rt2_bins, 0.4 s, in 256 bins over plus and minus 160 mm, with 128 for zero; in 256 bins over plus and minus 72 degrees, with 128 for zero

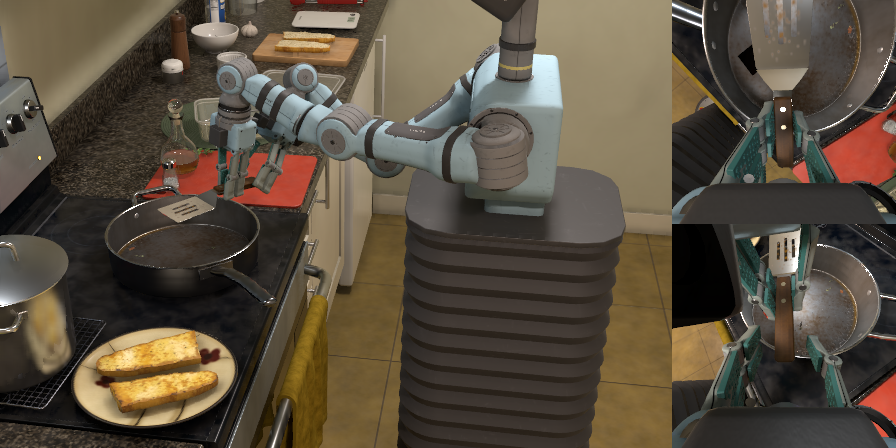R 526 -24 145, 33 62 -71, 85 -53 -6, 58. L 560 30 151, 12 3 -99, 82 -56 9, 21. Camera 67 1726 1025, 14 -87 -48, -99 -16 0

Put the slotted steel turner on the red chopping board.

0 128 128 128 128 128 128 235 128 128 128 128 128 128 242
